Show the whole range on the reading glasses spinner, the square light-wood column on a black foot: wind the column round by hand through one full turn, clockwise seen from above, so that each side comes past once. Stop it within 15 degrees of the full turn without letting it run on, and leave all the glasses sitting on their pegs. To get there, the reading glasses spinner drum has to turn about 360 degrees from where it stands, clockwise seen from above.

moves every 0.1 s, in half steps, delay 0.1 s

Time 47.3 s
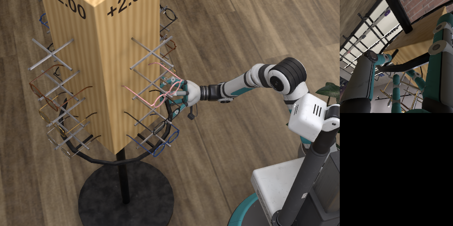C554 R500890562401494488506400500048t500468646i612464630m519526647r481526647l390465632e603814522

R486498521500494500500t500506500m496494500r504494500
R493496509500496500500t500509500m494492500r506492500
Rt500511500i501500499m493491500r507491500
Rt500511500m493490500r508490500
Rt500511500m493491500r507491500
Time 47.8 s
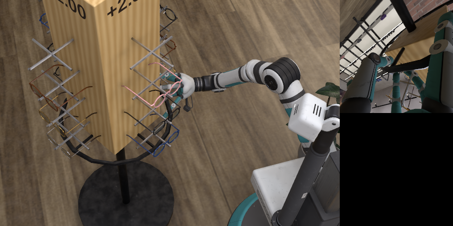C554 R496891568402494481506400501031t500477646i612463630m514519647r486519647l390465632e601819527

Rt500503498m498497498r503496498l498499498
Rt500504497i499500501m497496497r503495496l500499500
R506498493500502500500t500507494i496501504m496494494r505492493l503501503
R515498484500506500500i493502506l506502505
R528498468500512500500t500508496i493503506m496494496r505492495l507503506
